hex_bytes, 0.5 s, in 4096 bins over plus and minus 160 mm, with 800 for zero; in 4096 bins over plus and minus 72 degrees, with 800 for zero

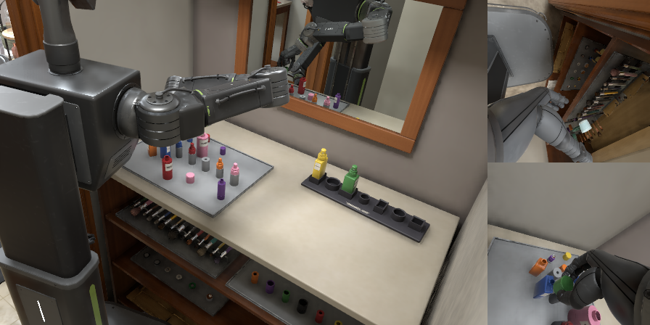R -197 667 1163, -1 100 0, -28 0 96, 18, tips 13 23 104, 20 55 105, 5 53 105, -8 35 48, -18 35 43. L -427 907 941, 90 -22 37, -25 -97 3, 81, tips 13 10 103, 18 -89 104, 3 -90 105, -11 -90 102, -24 -88 86. Base. Camera 1621, 4 56 83, 100 -8 0

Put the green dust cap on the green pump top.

2BC5227BC7FA7FC89AF508008008008008008008008008008008008008008008007FD800803800800800000800800800800800800800800800800800800800800800800800800
